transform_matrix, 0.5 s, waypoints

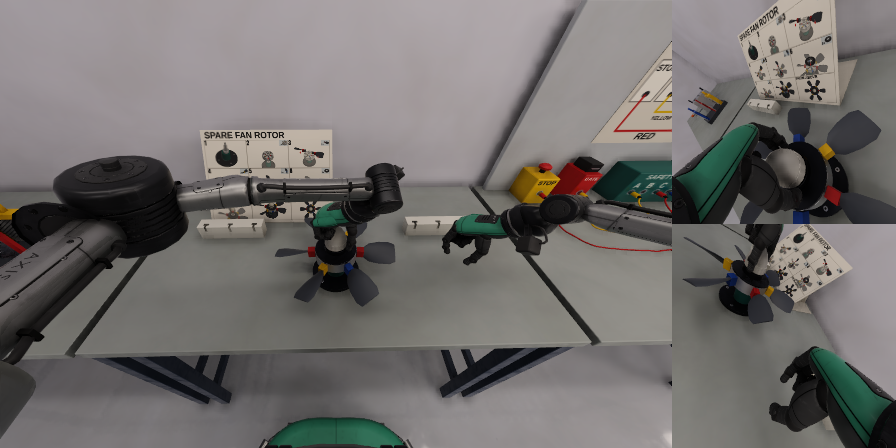R 468 -299 102, -1 0 -100, 70 71 -1, 20, tips 15 23 124, 16 71 126, 6 44 74, -10 40 66, -21 39 60. L 488 0 136, 0 -1 -100, -58 -82 0, 57, tips 15 -10 124, 24 -81 125, 6 -83 125, -10 -40 66, -22 -39 60. Base. Head 0 39. Camera 118 0 535, 73 0 -69, 0 -100 0
right matrix: -0.710 0.704 -0.007 0.468 0.704 0.710 -0.001 -0.299 0.004 -0.006 -1.000 0.102; gripper: 0.020; thumb: 0.015 0.023 0.124; index: 0.016 0.071 0.126; middle: 0.006 0.044 0.074; ring: -0.010 0.040 0.066; little: -0.021 0.039 0.060
left matrix: 0.816 -0.578 -0.001 0.488 -0.578 -0.816 -0.005 0.000 0.002 0.005 -1.000 0.136; gripper: 0.057; thumb: 0.015 -0.010 0.124; index: 0.024 -0.081 0.125; middle: 0.006 -0.083 0.125; ring: -0.010 -0.040 0.066; little: -0.022 -0.039 0.060
base: 0.000 0.000 0.000
head: 0.001 0.681

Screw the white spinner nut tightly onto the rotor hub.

right thumb: 0.015 0.022 0.124; index: 0.016 0.071 0.125; ring: -0.010 0.039 0.065
left gripper: 0.032; thumb: 0.016 -0.030 0.123; index: 0.023 -0.069 0.124; middle: 0.006 -0.071 0.124; ring: -0.010 -0.040 0.063; little: -0.021 -0.040 0.058
